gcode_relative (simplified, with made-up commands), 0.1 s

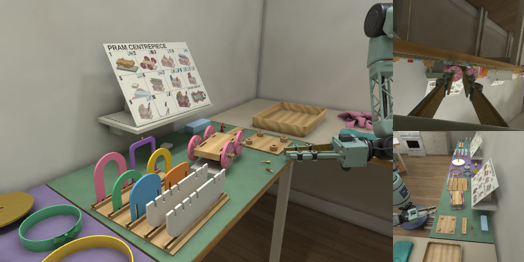R 565 -210 47, 86 51 -11, -51 86 1, 30. Base. Camera 302 731 462, 57 -75 -34, -80 -61 0

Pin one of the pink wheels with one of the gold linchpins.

G91 G1 X0.9 Y1.3 Z-2.5 A0.5 B-1.2 C0.2 S29.9
